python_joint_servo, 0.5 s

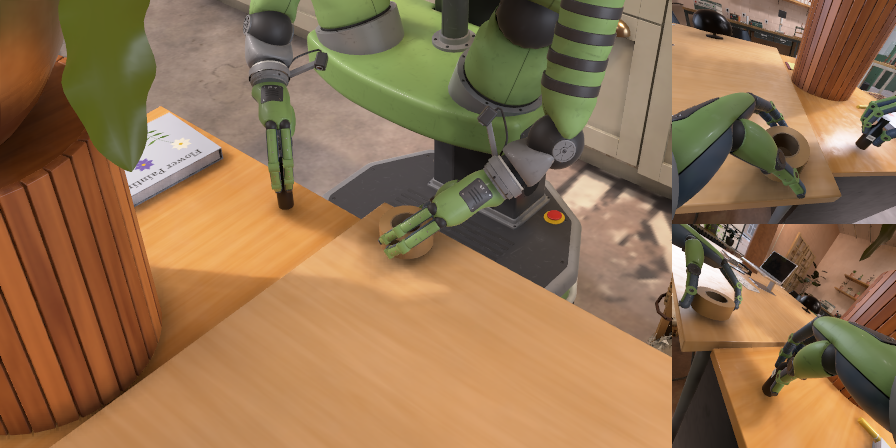R joints -68 45 -45 129 -32 -40 29, 534 107 41, 28 27 -92, 65 65 39, 23, tips 15 24 147, 23 61 144, 6 62 144. L joints 24 14 -15 136 97 45 -108, 487 322 32, 19 -68 -70, -98 -17 -10, 85, tips 15 9 146, 23 -91 144, 6 -92 144. Torso joints 280. Camera 1281 1023 946, -52 -56 -65, -69 72 -6
right.servo_j([-1.182, 0.786, -0.781, 2.249, -0.556, -0.703, 0.500])
right.gripper.move(0.023)
right.move_thumb(0.015, 0.024, 0.147)
right.move_index(0.023, 0.061, 0.144)
right.move_middle(0.006, 0.062, 0.144)
left.servo_j([0.426, 0.251, -0.266, 2.380, 1.688, 0.779, -1.891])
left.gripper.move(0.085)
left.move_thumb(0.015, 0.009, 0.146)
left.move_index(0.023, -0.091, 0.144)
left.move_middle(0.006, -0.092, 0.144)
torso.move(0.280)

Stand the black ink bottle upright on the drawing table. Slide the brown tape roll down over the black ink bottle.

right.servo_j([-1.202, 0.706, -0.787, 2.239, -0.602, -0.620, 0.518])
right.gripper.move(0.008)
right.move_thumb(0.016, 0.038, 0.147)
right.move_index(0.021, 0.051, 0.141)
right.move_middle(0.006, 0.056, 0.142)
left.servo_j([0.404, 0.169, -0.259, 2.376, 1.612, 0.741, -1.775])
left.gripper.move(0.070)
left.move_thumb(0.015, -0.004, 0.149)
left.move_index(0.022, -0.079, 0.143)
left.move_middle(0.006, -0.086, 0.143)
